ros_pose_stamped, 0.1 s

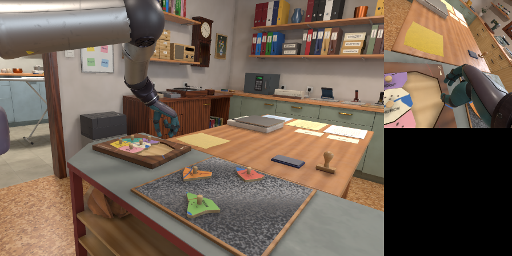R 666 -4 92, 2 3 -100, 81 -59 0, 27, tips 15 26 125, 23 68 125, 6 68 126, -10 40 66, -21 39 59. Camera -14 -565 330, 82 53 -24, 55 -83 5
pose: {position: {x: 0.6659, y: -0.0037, z: 0.0918}, orientation: {x: -0.891, y: -0.454, z: -0.013, w: 0.008}}
gripper: {position: 0.0273}
thumb: {thumb_x: 0.0148, thumb_y: 0.0258, thumb_z: 0.1249}
index: {index_x: 0.0234, index_y: 0.0681, index_z: 0.1255}
middle: {middle_x: 0.0060, middle_y: 0.0680, middle_z: 0.1256}
ring: {ring_x: -0.0097, ring_y: 0.0401, ring_z: 0.0656}
little: {little_x: -0.0214, little_y: 0.0387, little_z: 0.0595}

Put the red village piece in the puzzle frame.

pose: {position: {x: 0.6672, y: -0.0654, z: 0.0960}, orientation: {x: -0.906, y: -0.423, z: -0.009, w: 0.007}}
gripper: {position: 0.0270}
thumb: {thumb_x: 0.0150, thumb_y: 0.0258, thumb_z: 0.1249}
index: {index_x: 0.0234, index_y: 0.0683, index_z: 0.1254}
middle: {middle_x: 0.0060, middle_y: 0.0680, middle_z: 0.1258}
ring: {ring_x: -0.0098, ring_y: 0.0403, ring_z: 0.0650}
little: {little_x: -0.0212, little_y: 0.0387, little_z: 0.0596}
